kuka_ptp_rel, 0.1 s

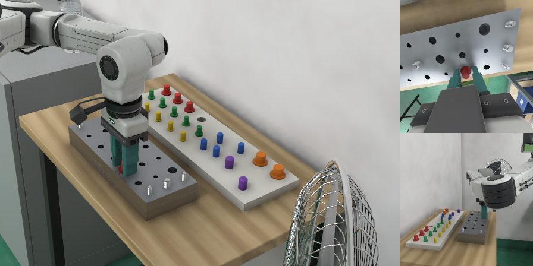R joints -60 75 95 134 -76 -97 -74, 607 -32 863, 0 0 -100, 0 -100 0, 30. Torso joints 356. Base. Camera 120 -882 1560, 52 66 -54, 80 -59 5

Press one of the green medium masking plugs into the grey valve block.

PTP_REL {A1 0.13, A2 0.41, A3 -0.88, A4 -0.09, A5 -0.88, A6 -0.31, A7 0.07}
